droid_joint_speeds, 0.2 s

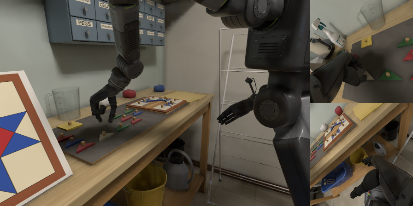R joints -16 26 -28 118 43 -45 57, 254 -8 -8, -21 87 -45, 91 0 -42, 96, tips 15 -12 123, 21 106 124, 4 106 125, -13 107 122, -28 104 102. L joints 6 108 -55 118 29 -46 122, 264 576 75, 1 0 -100, -52 -86 0, 11, tips 15 -28 125, 15 -66 125, 6 -44 74, -10 -40 66, -21 -39 60. Torso joints 397. Base. Camera -390 665 305, 88 -39 -26, -41 -91 -1

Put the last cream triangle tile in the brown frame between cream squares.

[0.00, 0.00, 0.00, 0.00, 0.00, 0.00, 0.00, 0.00, 0.000, 0.000, 0.000, 0.000, 0.000, 0.000, 0.000, 0.000, 0.000, 0.000, 0.000, 0.000, 0.000, 0.000, 0.000, 0.01, -0.08, -0.15, -0.09, -0.06, -0.07, 0.24, 0.89, 0.000, 0.000, 0.000, 0.000, 0.000, 0.000, 0.000, 0.000, 0.000, 0.000, 0.000, 0.000, 0.000, 0.000, 0.000, -0.001, 0.000, 0.000, 0.00]
